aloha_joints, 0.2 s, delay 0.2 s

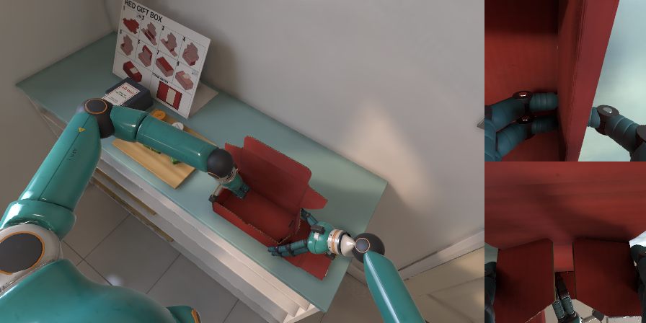R joints 74 60 -61 91 123 -53 -158, 514 -75 851, -5 77 -63, -100 -7 0, 126, tips 0 -77 145, 12 74 147, -12 77 145. L joints 98 58 -83 108 68 -73 -11, 534 141 842, 31 2 -95, -4 100 1, 12, tips 0 15 130, 12 -14 131, -12 -13 131. Torso joints 430. Base. Camera 158 -110 1645, 49 29 -82, 59 -80 7
[1.709, 1.008, -1.447, 1.892, 1.191, -1.280, -0.183, 0.09, 0.000, 0.015, 0.130, 0.012, -0.014, 0.131, -0.012, -0.013, 0.131, 1.299, 1.051, -1.071, 1.580, 2.150, -0.921, -2.751, 1.00, 0.000, -0.077, 0.145, 0.012, 0.074, 0.147, -0.012, 0.077, 0.145, 0.430, 0.000, 0.000, 0.000]

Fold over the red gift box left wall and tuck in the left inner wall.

[1.708, 1.007, -1.448, 1.893, 1.188, -1.280, -0.181, 0.06, 0.000, 0.013, 0.128, 0.012, -0.012, 0.130, -0.012, -0.010, 0.130, 1.298, 1.051, -1.072, 1.579, 2.150, -0.920, -2.750, 0.96, 0.000, -0.072, 0.147, 0.012, 0.067, 0.150, -0.012, 0.074, 0.147, 0.430, 0.000, 0.000, 0.000]
